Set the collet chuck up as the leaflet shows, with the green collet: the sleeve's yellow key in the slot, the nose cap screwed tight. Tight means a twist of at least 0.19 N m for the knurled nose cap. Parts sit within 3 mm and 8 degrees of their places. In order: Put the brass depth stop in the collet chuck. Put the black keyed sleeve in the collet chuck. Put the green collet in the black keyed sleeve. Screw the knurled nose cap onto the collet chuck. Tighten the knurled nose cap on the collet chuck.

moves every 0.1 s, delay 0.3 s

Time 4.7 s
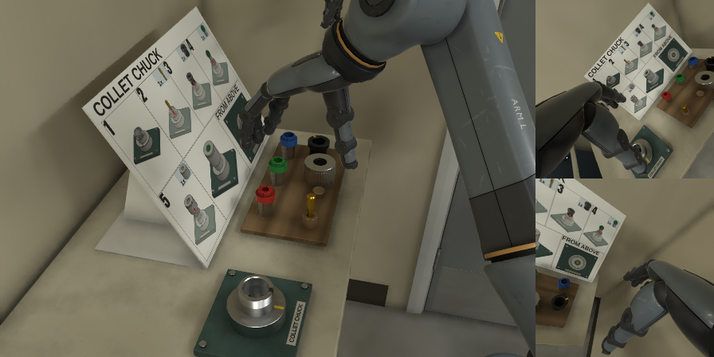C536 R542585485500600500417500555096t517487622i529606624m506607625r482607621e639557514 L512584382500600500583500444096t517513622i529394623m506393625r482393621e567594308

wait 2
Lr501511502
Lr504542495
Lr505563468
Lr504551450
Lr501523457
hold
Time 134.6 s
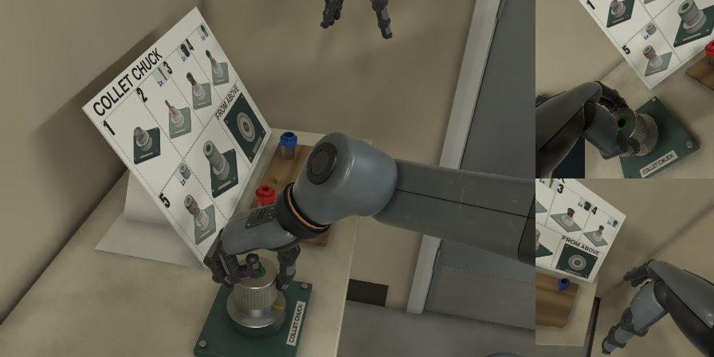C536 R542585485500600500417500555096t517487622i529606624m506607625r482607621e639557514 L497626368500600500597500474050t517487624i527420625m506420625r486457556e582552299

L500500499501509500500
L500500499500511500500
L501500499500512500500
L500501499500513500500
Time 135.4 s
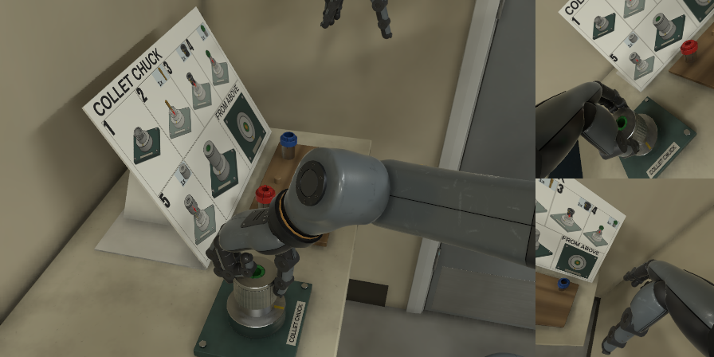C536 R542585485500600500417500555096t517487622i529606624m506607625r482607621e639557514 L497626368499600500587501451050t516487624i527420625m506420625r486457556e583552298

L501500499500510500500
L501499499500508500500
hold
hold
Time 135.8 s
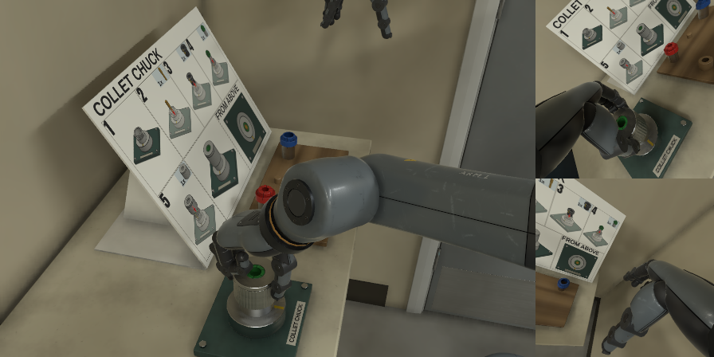C536 R542585485500600500417500555096t517487622i529606624m506607625r482607621e639557514 L497626368499600500577501436050t517487624i527420625m506420625r486457556e583553298

hold
L500500499500503500500
L500500499500506500500
L500500499500509500500
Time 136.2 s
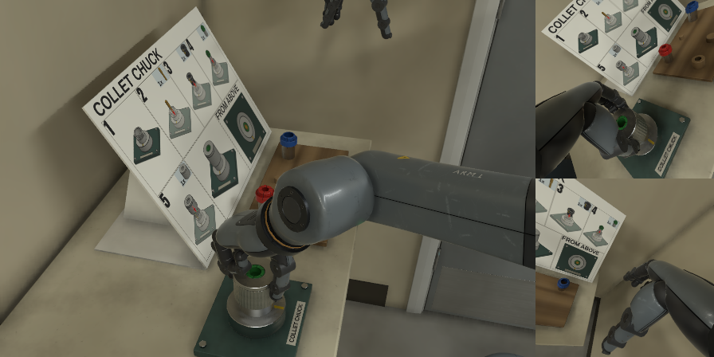C536 R542585485500600500417500555096t517487622i529606624m506607625r482607621e639557514 L497626368499600500574501432050t517487624i527420625m506420625r486457556e583553298

L500501499500512499500
L500500499500513499500
L500500499500513500500
L500500499500513500500
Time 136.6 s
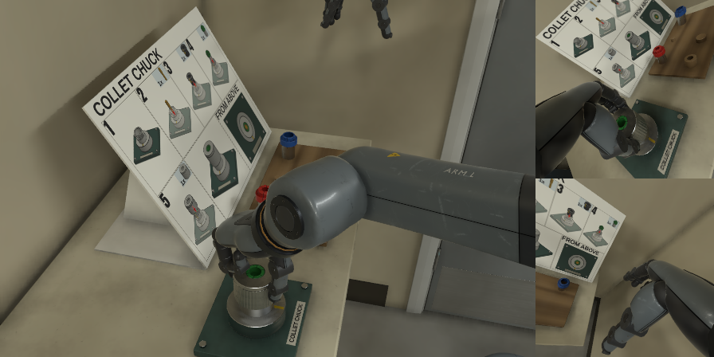C536 R542585485500600500417500555096t517487622i529606624m506607625r482607621e639557514 L497626368499600500566501425050t517487624i527420625m506420625r486457556e582553299

L500500499500513500500
L500500499500513500500
L500500499500512500500
L500500499500510500500
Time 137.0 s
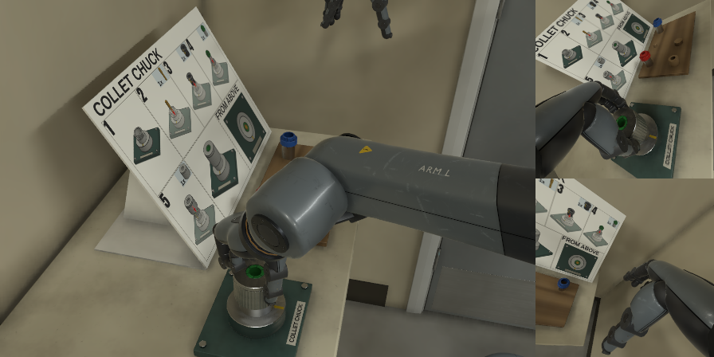C536 R542585485500600500417500555096t517487622i529606624m506607625r482607621e639557514 L497626368499600501550501413050t517487624i527420625m506420625r486457556e580552300

L500500499500508500500
hold
hold
hold
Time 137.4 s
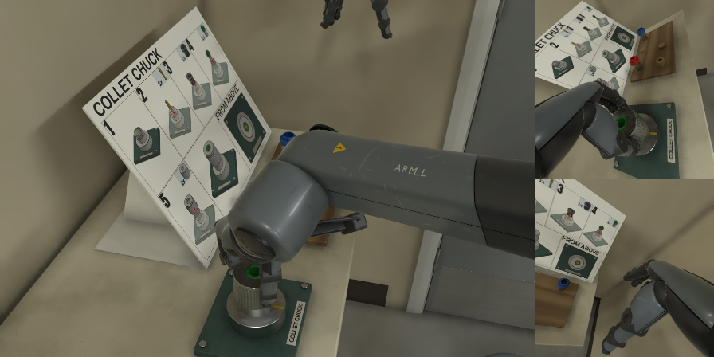C536 R542585485500600500417500555096t517487622i529606624m506607625r482607621e639557514 L497626368499600501535501406050t517487624i527420625m506420625r486457556e577552302

L500500499500503500500
L500500499500506500500
L500500499500509499500
L500499499500512499500
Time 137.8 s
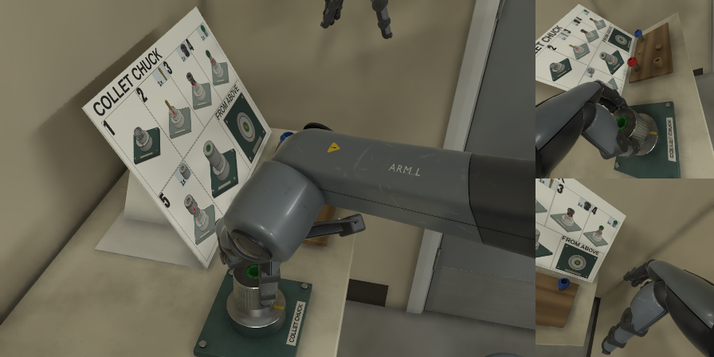C536 R542585485500600500417500555096t517487622i529606624m506607625r482607621e639557514 L497626368499600501533501405050t517487624i527420625m506420625r486457556e576551302

L500500499500513500500
L500500499500513500500
L500500499500513500500
L500500499500513500500t499480497
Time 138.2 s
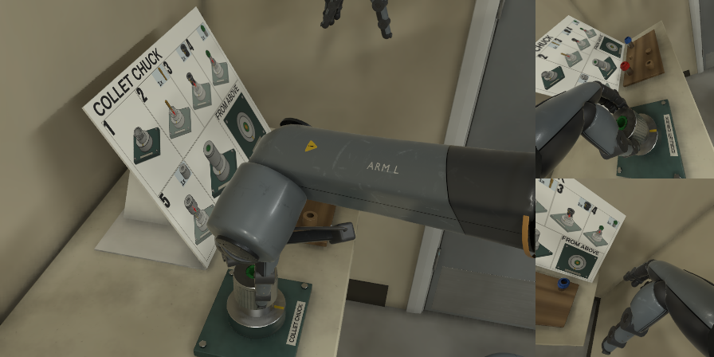C536 R542585485500600500417500555096t517487622i529606624m506607625r482607621e639557514 L497626368500600501518501402050t517487624i527420625m506420625r486457556e574551305

L500500499500513500500
L500500500500513500500
L500500500500511500500
L500500499500508500500
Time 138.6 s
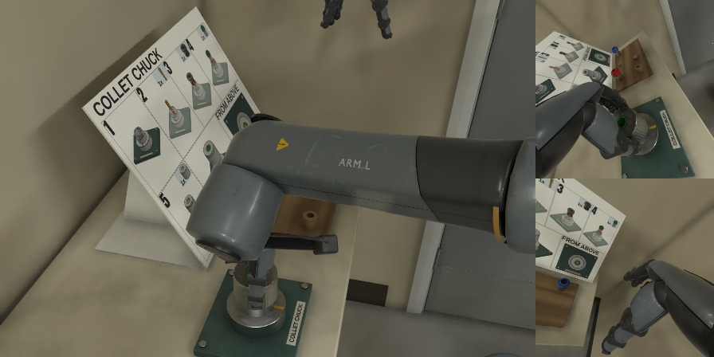C536 R542585485500600500417500555096t517487622i529606624m506607625r482607621e639557514 L497626367500600501499501400050t518487624i527420625m506420625r486457556e570549308

L500500499499505500500
hold
hold
L500500499500502499500t497480497i500511499
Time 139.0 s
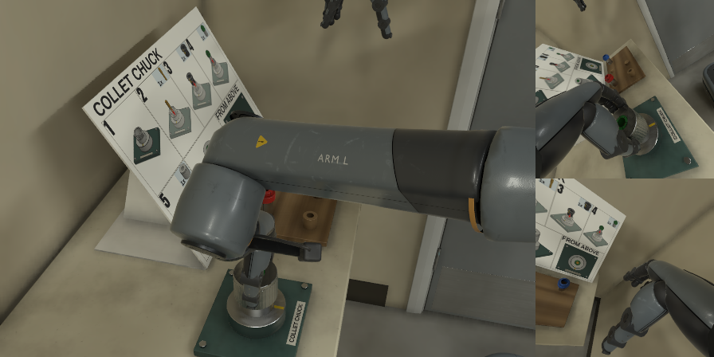C536 R542585485500600500417500555096t517487622i529606624m506607625r482607621e639557514 L497626367499600501486501401050t518486624i527419625m506420625r486457556e566549311

L500500500500503499500
L500500500500504500500
L501500500500505500500
L501500500500505500500
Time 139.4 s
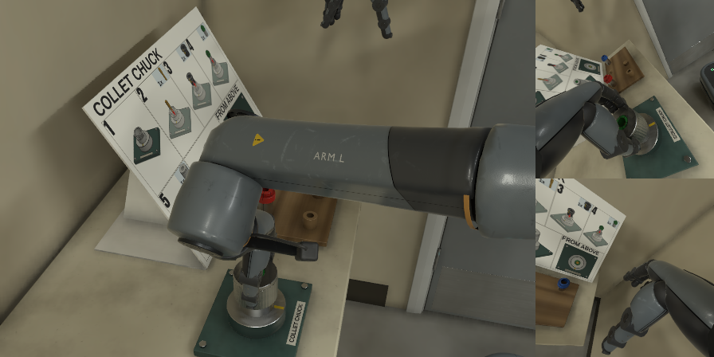C536 R542585485500600500417500555096t517487622i529606624m506607625r482607621e639557514 L497626367500600500484500401050t518486624i527419625m506420625r486457556e566549312

L501500500500506500500
L501500499500506500500
L501500499500505500500
L501500500500505500500
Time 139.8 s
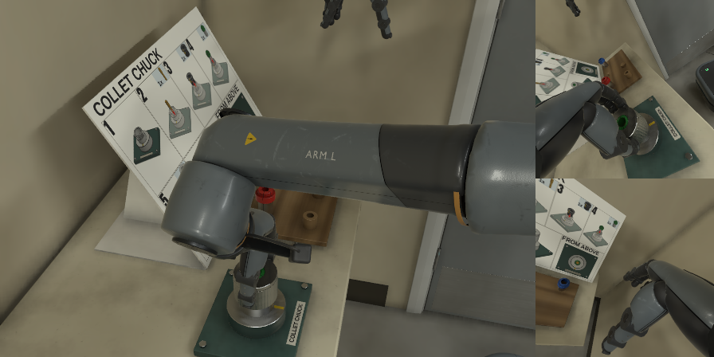C536 R542585485500600500417500555096t517487622i529606624m506607625r482607621e639557514 L497626368500600501479501402050t517486624i527419625m506420625r486457556e564549313

L501500500500504500500
hold
hold
L502500499500502500500
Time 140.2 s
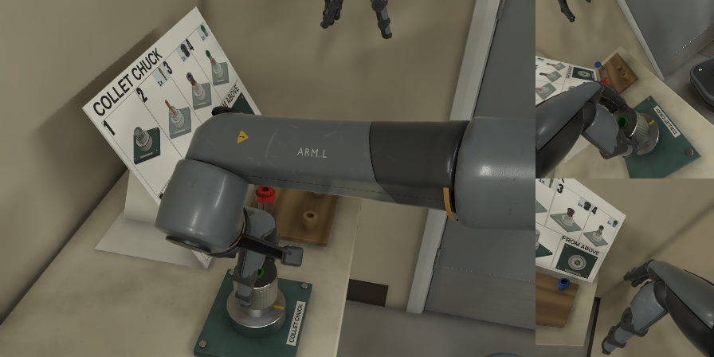C536 R542585485500600500417500555096t517487622i529606624m506607625r482607621e639557514 L497626368500600501473501404050t517486624i527419625m506421625r486457556e563549314

L502500499500503500500
L502500499500504500500e496497505
L501500499500505500500
L501500499499505500500
L501500499499505500500
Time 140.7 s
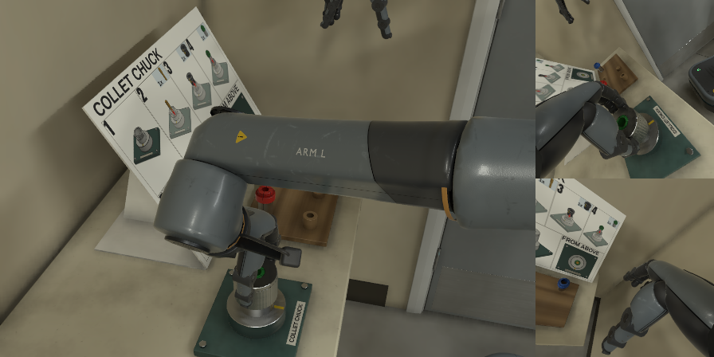C536 R542585485500600500417500555096t517487622i529606624m506607625r482607621e639557514 L497626368500600501471501404050t517486624i527419625m506420625r486457556e563549315

L501500500500504500500
L502500500500503500500
L502499500500503500500
hold
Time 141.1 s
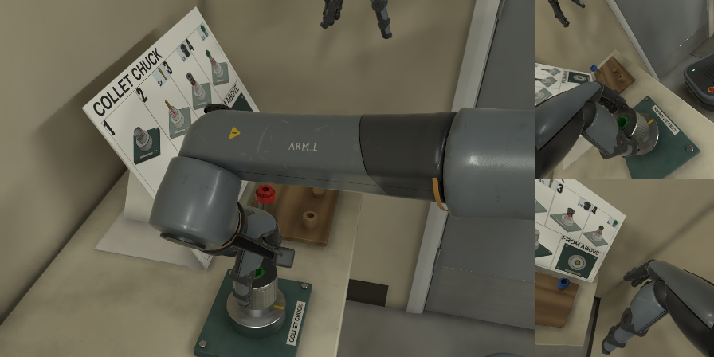C536 R542585485500600500417500555096t517487622i529606624m506607625r482607621e639557514 L497626368500600500466500406050t517486624i527419625m506420625r486457556e561548317

hold
Lt499490499i500506500m500505499
Lt500499500i500500501m500501500
Lt500501500i500499500m500499500
